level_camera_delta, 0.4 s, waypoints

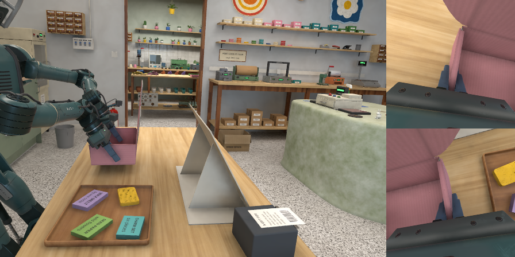R -259 373 990, 54 83 11, 18 1 -98, 9. L -305 371 1221, 53 84 10, 17 1 -99, 9. Base. Camera 1244, 1 24 97, 100 -5 0

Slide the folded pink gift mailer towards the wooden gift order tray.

R524537502500502500491 L527539503500501500496 B500500500
